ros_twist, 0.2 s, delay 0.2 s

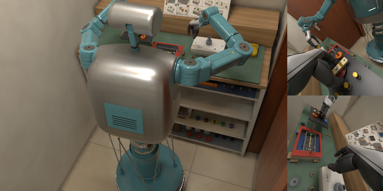R 578 -165 966, 0 0 -100, 67 74 0, 22, tips 23 42 124, 21 97 125, 4 61 125. L 567 189 958, 0 -1 -100, 17 98 -1, 47, tips 15 -16 124, 22 -79 125, 4 -77 125. Base. Camera -765 -413 1984, 60 29 -74, 32 -94 -10

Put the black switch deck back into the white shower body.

right_twist: {linear: {x: 0.000, y: 0.000, z: 0.000}, angular: {x: 0.00, y: 0.00, z: 0.00}}
right_gripper: {position: 0.021}
right_thumb: {thumb_x: 0.000, thumb_y: 0.000, thumb_z: 0.000}
right_index: {index_x: 0.000, index_y: 0.000, index_z: 0.000}
right_middle: {middle_x: 0.000, middle_y: 0.000, middle_z: 0.000}
left_twist: {linear: {x: -0.017, y: -0.116, z: 0.010}, angular: {x: 0.00, y: 0.00, z: 0.00}}
left_gripper: {position: 0.032}
left_thumb: {thumb_x: 0.000, thumb_y: 0.000, thumb_z: 0.000}
left_index: {index_x: 0.000, index_y: 0.000, index_z: 0.000}
left_middle: {middle_x: 0.000, middle_y: 0.000, middle_z: 0.000}
cmd_vel: {linear: {x: 0.000, y: 0.000}, angular: {z: 0.00}}
